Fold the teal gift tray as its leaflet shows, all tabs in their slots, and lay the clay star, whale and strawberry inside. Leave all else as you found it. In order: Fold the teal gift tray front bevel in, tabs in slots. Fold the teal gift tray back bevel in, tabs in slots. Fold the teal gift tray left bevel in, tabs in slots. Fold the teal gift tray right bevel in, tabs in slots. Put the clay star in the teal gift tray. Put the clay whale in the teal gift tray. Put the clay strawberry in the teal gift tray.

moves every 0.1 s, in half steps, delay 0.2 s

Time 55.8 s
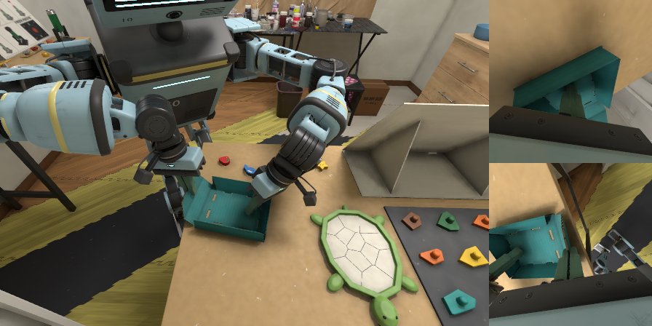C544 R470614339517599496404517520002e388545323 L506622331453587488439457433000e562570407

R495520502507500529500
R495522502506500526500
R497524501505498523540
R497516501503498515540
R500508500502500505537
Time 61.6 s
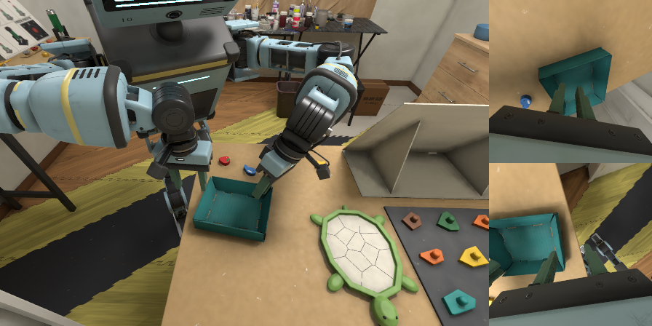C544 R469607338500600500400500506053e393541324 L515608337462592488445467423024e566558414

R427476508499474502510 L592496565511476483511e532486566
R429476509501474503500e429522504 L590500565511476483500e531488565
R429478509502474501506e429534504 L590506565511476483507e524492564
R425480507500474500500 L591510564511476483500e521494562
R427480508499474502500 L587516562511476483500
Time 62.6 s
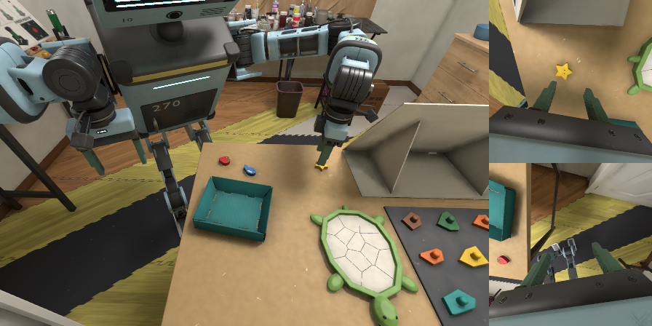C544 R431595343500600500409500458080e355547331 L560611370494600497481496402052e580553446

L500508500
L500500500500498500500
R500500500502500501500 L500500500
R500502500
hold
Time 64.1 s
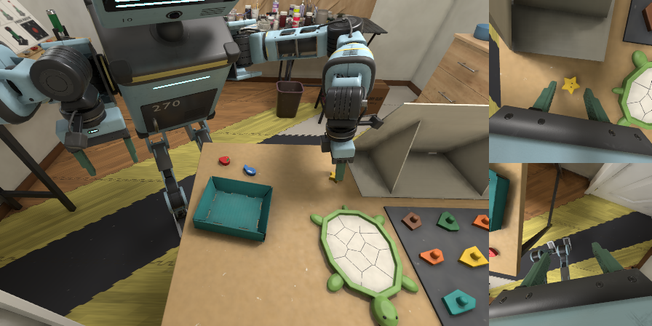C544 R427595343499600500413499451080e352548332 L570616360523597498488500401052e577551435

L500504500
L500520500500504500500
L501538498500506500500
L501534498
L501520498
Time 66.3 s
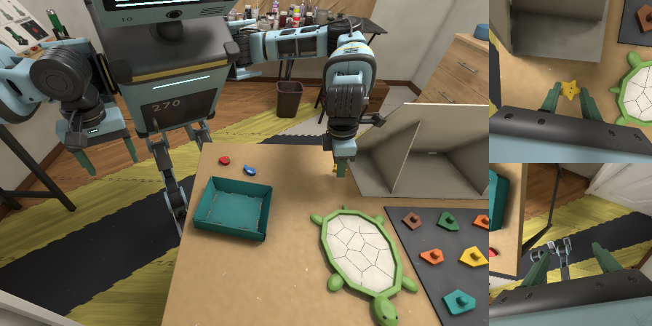C544 R427595343499600500413500451080e351548332 L571613360524597496485500401036e577550436

hold
L488480493
L471460486
L443460475
L418472466e469476449
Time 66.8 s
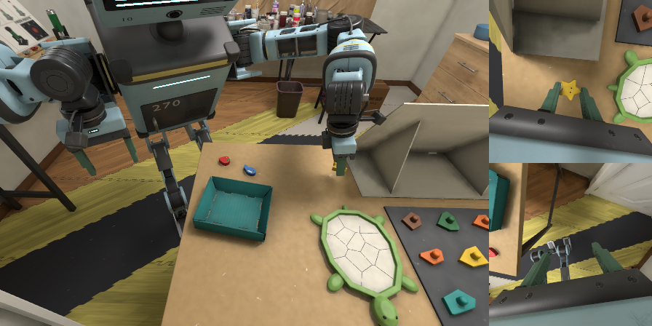C544 R427595343499600500413499451080e352548332 L568609359524597496485500401036e576548434

L409484461e461478438
L406490460e458482436
L407496462500500500500
R500500500 L407498462
L408500461
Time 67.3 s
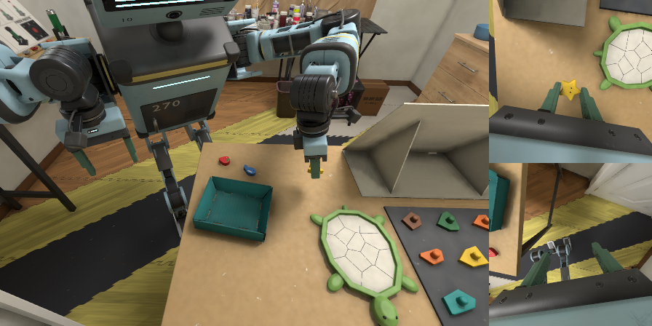C544 R427595343499600500413499451080e352548332 L544605349524597497485500401036e566543418

L406502460e442494439
L408506460e439496441
L408506460e437500445
L416512465e441510449
L430516470e447508459
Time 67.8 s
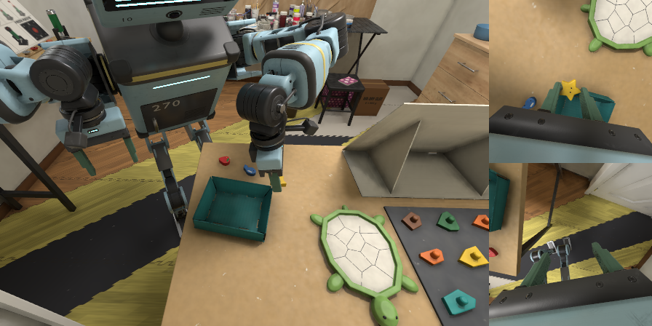C544 R427595343499600500413499451080e352548332 L522605339524597497486501401036e553543405

L453522481e465514472
L474524490e480514482
L489516496
hold
hold
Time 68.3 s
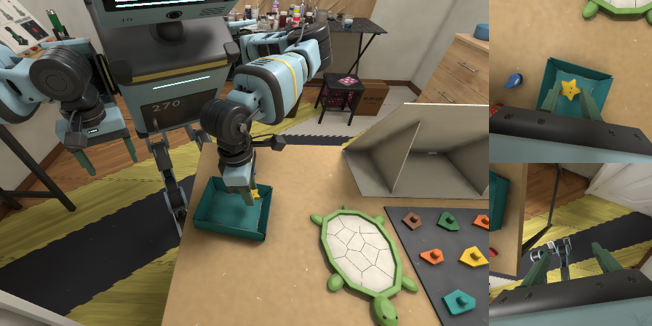C544 R427595343499600500413499451080e352548332 L508610333524597497486501401036e541546395

hold
L501530498
L500558500
L500558500
L500538500498500499500
L498520499
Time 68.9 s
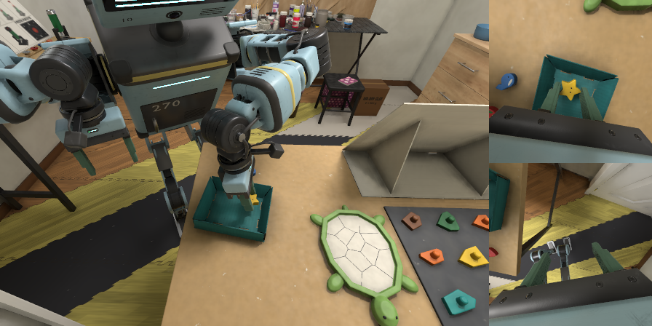C544 R427595343499600500413500451080e351548332 L507617333524597497485501401036e541549394

L500510500500500500514
L500504500500500500508
hold
hold
hold
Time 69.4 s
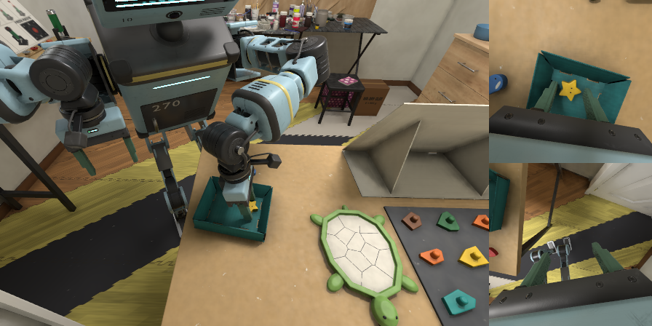C544 R427595343499600500413500451080e351548332 L507622333524597496486500401044e541552393

hold
L500484500
L499464502499502502500e501474507
L500452512502508505500
L501450528504516509503
L501460556505522512500
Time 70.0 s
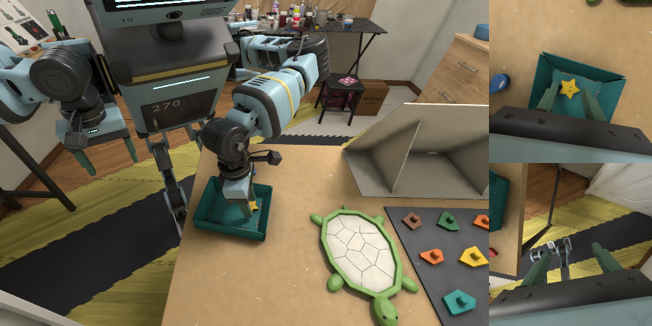C544 R427595343499600500413500451080e351548332 L507619333524597496485500401044e542550394

L501474581505524512494
L501490594507526513500
L500502596507526513500e559498555
L499516584507526516500e553510550
L500524571507526516500e545518543
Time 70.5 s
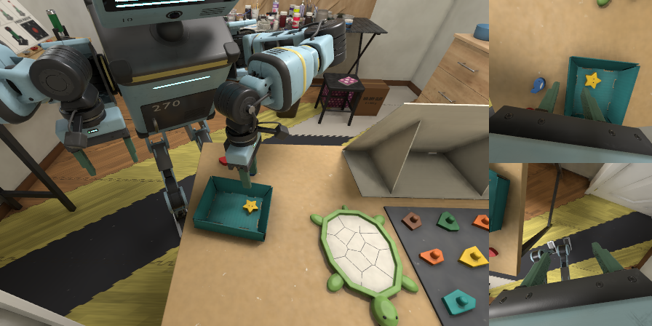C544 R427595343500600500413500451080e351548332 L507610350513599496465501406041e555546405

L501532544507522513500
L500532521506518510500
L499520506503512506500
hold
hold
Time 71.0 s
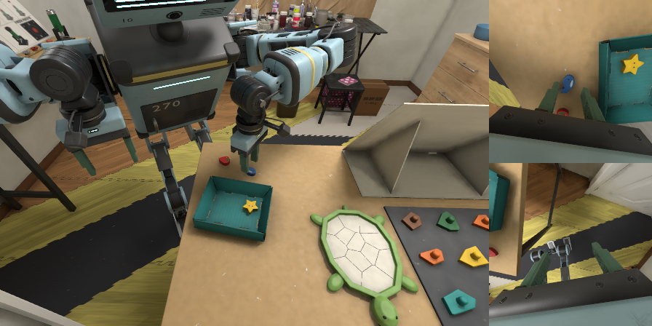C544 R427595343500600500413500451080e351549332 L507616365501600499446500416041e565550414

hold
L501520503
L502538505
L503536504
L502520501
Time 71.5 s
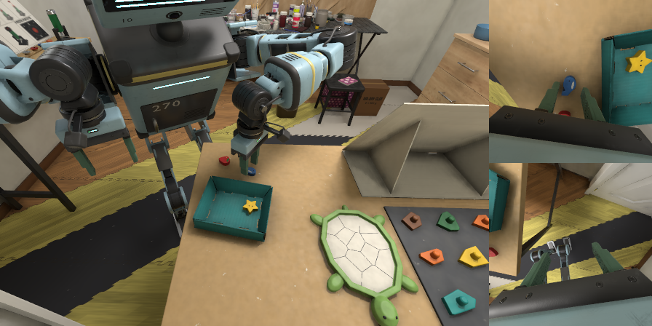C544 R427595343500600500413500451080e352548332 L507620366500600500444500417041e565552414

L500508500
hold
hold
L500500500501500498479
hold
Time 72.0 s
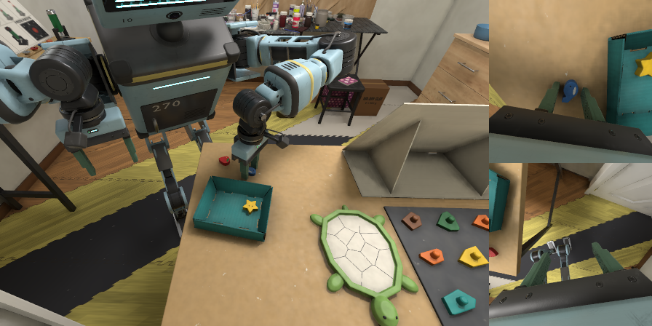C544 R427595343499600500413500451080e352548332 L508624366500600500444500417041e566555414

hold
hold
L500494500
L500482500500500500494
L500468500
L502454501
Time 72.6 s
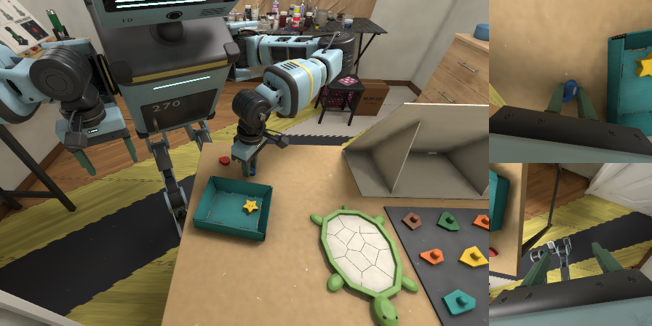C544 R427595343499600500413500451080e352548332 L507623366501600500444500417024e565554414

L500460500
L500480500
hold
hold
L495474493e492480498
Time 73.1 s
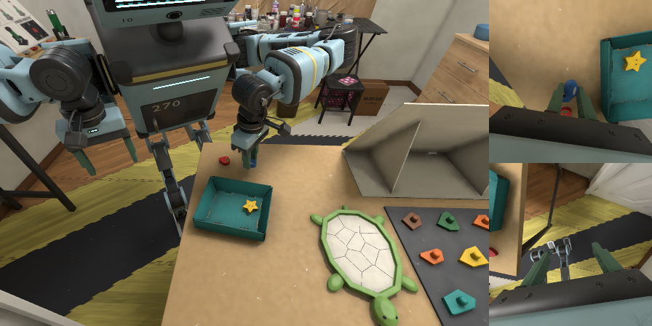C544 R427595343499600500413500451080e352548332 L508615366501600500444500417024e565551415

L487452479
L471452452
L456468430
L446482415
L446498415e428502435
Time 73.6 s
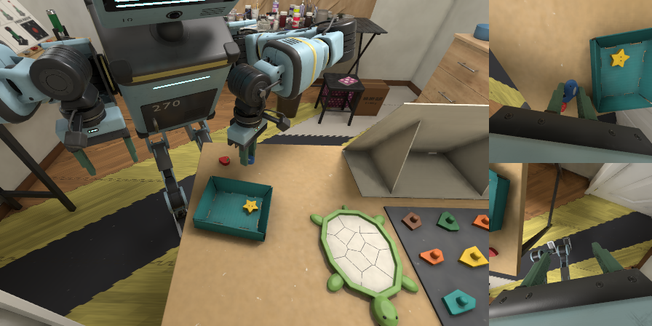C544 R427595343499600500413499451080e352548332 L503606359500600500444500417024e558546408

L451512423e432506444
L460524437
L475532459
L490532481
L498520495
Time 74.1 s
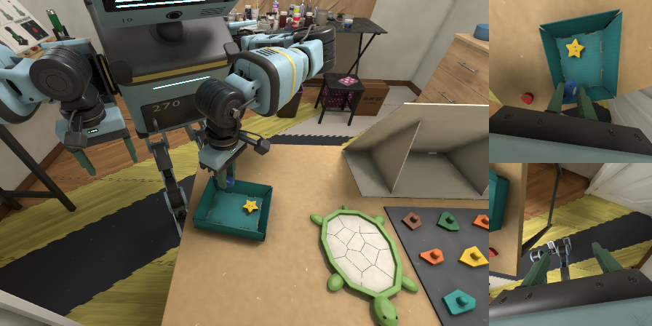C544 R427595343499600500413499451080e352548332 L491608339501600501444501417024e542549394

hold
hold
L499528502
L499554502501500503500
L499556502
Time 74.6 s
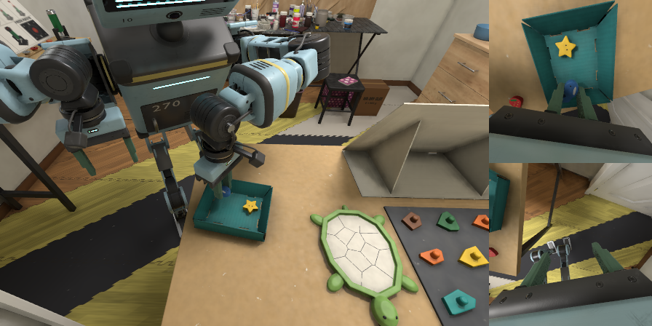C544 R427595343499600500413500451080e352548332 L490612338501600500444500417024e542551393

L500536500
L500520500
L499510502500500500515
L500504500500500500508
hold
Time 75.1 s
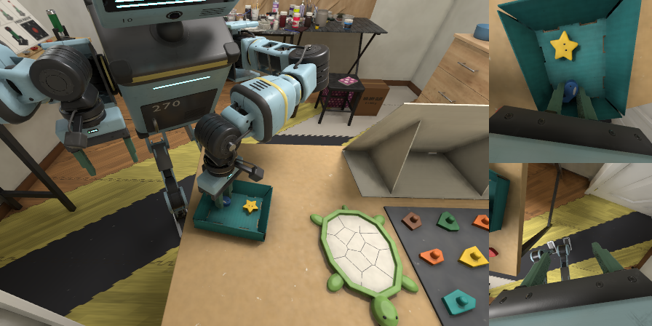C544 R427595343499600500413500451080e351548332 L490623338499600500444500417024e543557393

hold
hold
hold
L500482500e499484502
L501464503500500500503e498476504
L500450516500504500500e506470510
